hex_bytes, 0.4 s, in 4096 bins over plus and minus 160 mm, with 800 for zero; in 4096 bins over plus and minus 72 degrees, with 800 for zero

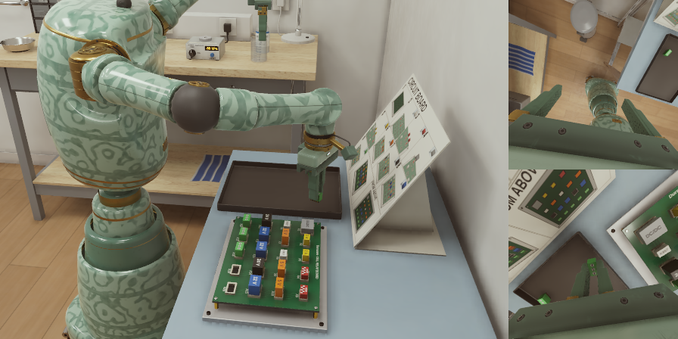R 146 591 975, 1 100 0, -57 0 -82, 14. L 27 337 1475, 0 100 0, -4 0 -100, 110. Base. Camera 654, 0 48 88, 100 0 0

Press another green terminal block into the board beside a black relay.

7FACA96CF8007FBA18FFF800800800800800800000800800800
